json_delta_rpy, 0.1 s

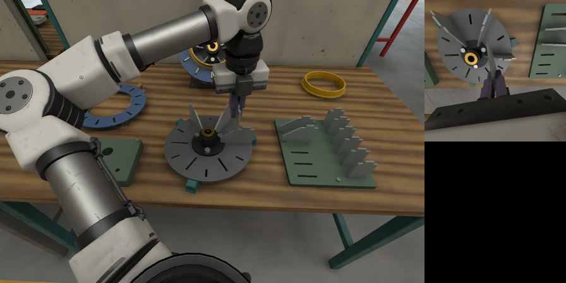R 625 -183 167, 0 0 -100, -9 -100 0, 5. Base. Camera 247 -21 500, 66 -18 -73, -26 -97 0

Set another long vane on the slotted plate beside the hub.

{"arm": {"position": {"x": -2.8, "y": 13.2, "z": -0.4}, "rotation": {"roll": -0.1, "pitch": 0.2, "yaw": -3.9}, "grip": 0.00}}
